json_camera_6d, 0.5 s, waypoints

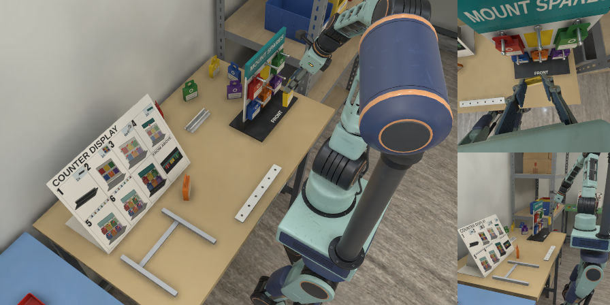R 217 -239 1424, -37 42 83, 43 -71 55, 39. Base. Camera 2018, 0 -62 -79
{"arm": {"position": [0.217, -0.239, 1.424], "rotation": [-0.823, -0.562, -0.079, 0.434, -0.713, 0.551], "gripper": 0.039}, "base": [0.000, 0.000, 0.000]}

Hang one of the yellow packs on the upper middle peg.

{"arm": {"position": [0.207, -0.280, 1.425], "rotation": [-0.720, -0.688, -0.090, 0.560, -0.652, 0.510], "gripper": 0.032}, "base": [0.000, 0.000, 0.000]}
